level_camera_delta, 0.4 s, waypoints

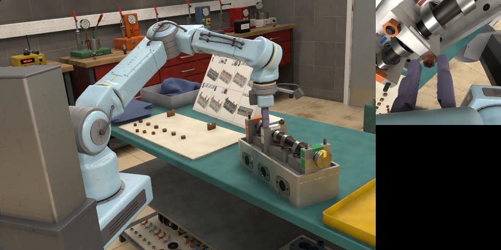R 190 367 1058, 1 100 0, -9 0 -100, 23. Base. Camera 535, -3 32 95, 100 9 0

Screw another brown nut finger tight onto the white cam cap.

R508499502500414500500 B500500500
